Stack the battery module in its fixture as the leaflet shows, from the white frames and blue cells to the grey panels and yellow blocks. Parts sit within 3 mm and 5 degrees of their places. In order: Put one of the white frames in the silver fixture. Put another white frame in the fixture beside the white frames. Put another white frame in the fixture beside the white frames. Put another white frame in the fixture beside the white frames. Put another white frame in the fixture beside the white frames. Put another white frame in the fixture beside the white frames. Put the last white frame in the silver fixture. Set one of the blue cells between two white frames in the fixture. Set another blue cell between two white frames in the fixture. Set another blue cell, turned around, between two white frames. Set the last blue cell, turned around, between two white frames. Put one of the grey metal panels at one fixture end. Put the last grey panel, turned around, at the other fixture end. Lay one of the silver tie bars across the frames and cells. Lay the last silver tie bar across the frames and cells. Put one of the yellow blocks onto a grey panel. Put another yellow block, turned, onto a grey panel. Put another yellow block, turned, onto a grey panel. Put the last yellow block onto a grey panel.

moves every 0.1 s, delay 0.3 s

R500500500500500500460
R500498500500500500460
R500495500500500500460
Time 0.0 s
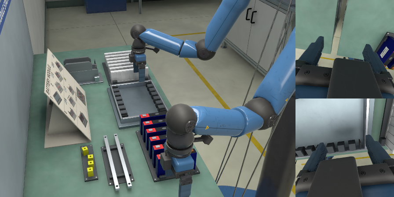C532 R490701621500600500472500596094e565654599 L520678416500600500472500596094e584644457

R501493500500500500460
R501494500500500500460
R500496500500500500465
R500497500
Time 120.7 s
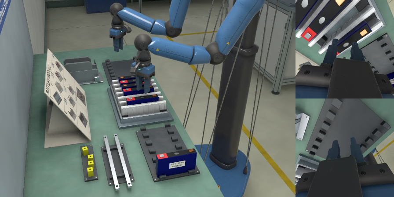C532 R459698697500600500553500585028e534659680 L496696575500600501584501446033e574652584

L516500450500463500500
L516500449499463500500
L516499449499464500500
L516499450500464499500
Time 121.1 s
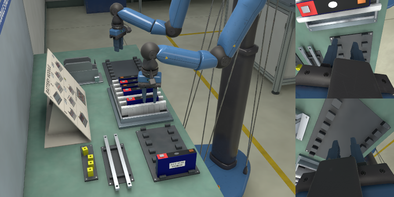C532 R459698698500600500553500585028e534659680 L503695552500600501600500500033e578653577

L517499450500463499500
L517499450499463500500
L516499449499463500500
L516499449499464500500
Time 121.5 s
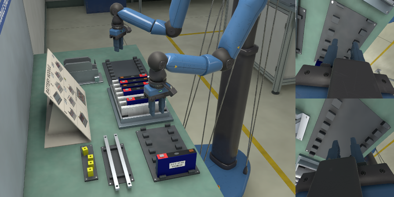C532 R459698698500600500553500585028e534659680 L511695527500600501580499560033e579652567

L516499449499464500500
L516499450500464500500
L516500451500464500500
L516500453500465500500
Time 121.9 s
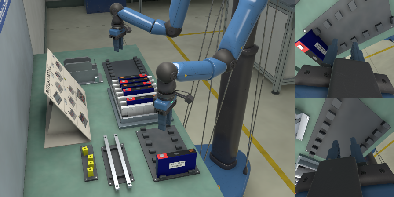C532 R459698698500600500553500585028e534659680 L517695507500600500542500591033e578649559

L513502461499471500500
L509504474499481499500
L505504487500490499500
L501502495
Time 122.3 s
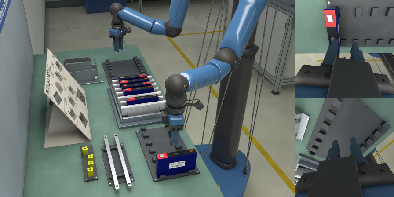C532 R459698698500600500553500585028e534659680 L525696484500600500485500599033e577642544

hold
hold
hold
hold
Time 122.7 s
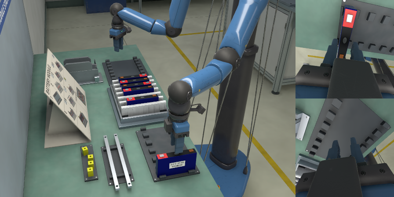C532 R459698698500600500553500585028e534659680 L526697480500600500476500597033e576640542

L501505500
L502511500
L501518500500499501500
L500522501
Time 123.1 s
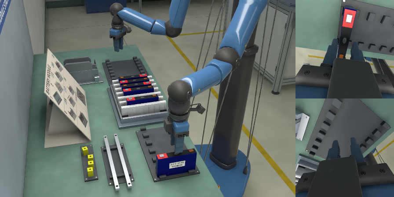C532 R459698698500600500553500585028e534659680 L526697480500600500476500597033e576640542

L500519501499500500500
L500513500
L500506500500500500500
hold
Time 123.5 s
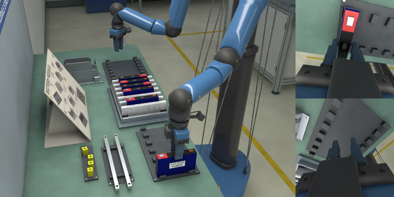C532 R459698698500600500553500585028e534659680 L526706480500600500475500597033e576640542

hold
L501500500
hold
hold
L500499500500500500482
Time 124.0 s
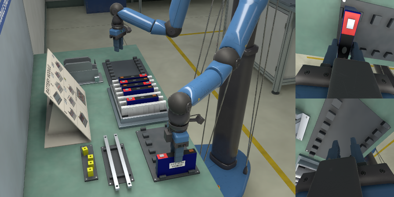C532 R459698698500600500553500585028e534659680 L526708480500600500475500597033e576640542

hold
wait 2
L500500500
hold
L500496500
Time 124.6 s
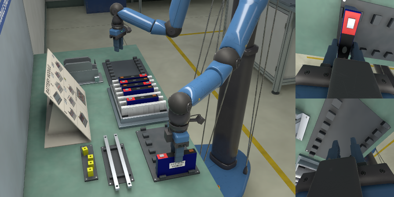C532 R459698698500600500553500585028e534659680 L526708480500600500475500597033e576640542

L500488500
L497478506500506500500
L493471519500517500500
L491470532499526500500
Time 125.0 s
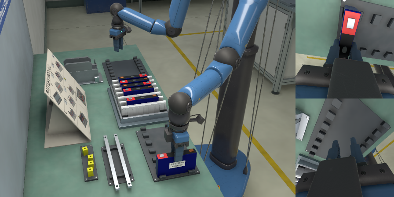C532 R459698698500600500553500585028e534659680 L526708480500600500475500597026e576640542

L489477539499532499500
L487485543500535499500
L487488543500536499500
L487488542500537499500
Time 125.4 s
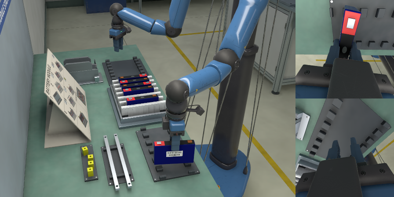C532 R459698697500600500553500585028e534659679 L524698487500600500499500600026e577644547

L487488542500537499500
L487488542499536500500
L487488543499536500500
L487487543499536500500
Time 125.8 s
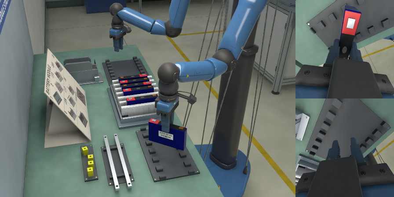C532 R459698698500600500553500585028e534659680 L518693506502600499552500586026e578648558

L487487543498536500500
L488487542498536501500
L489487542498536502500
L489486542497536504500
